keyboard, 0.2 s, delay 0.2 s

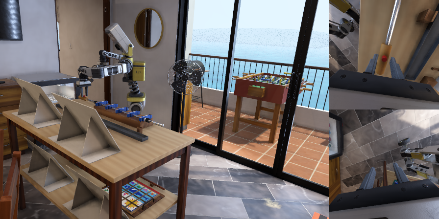R -613 422 2603, 0 100 0, 99 0 -17, 50. L -642 517 2046, 0 100 -1, -64 0 -77, 34. Base. Camera 610, 1 29 96, 100 -5 0

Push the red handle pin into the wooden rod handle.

L> d25 r27 w18
